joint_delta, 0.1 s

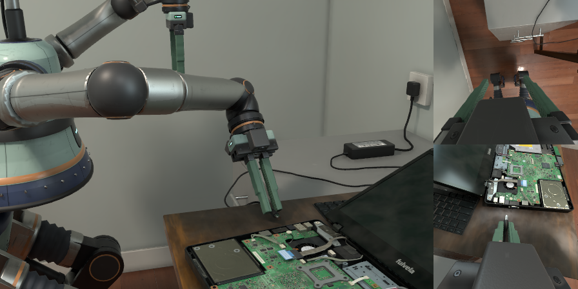R joints 106 51 -114 94 -115 101 -57, 493 -436 27, 9 -66 -75, -99 -13 0, 10. L joints 122 12 -88 79 -60 103 -109, 402 19 207, 0 0 -100, 0 -100 0, 80. Torso joints 128. Camera 236 -1161 394, 21 93 -31, 97 -22 -2

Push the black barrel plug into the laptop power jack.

R496511495495490489489490
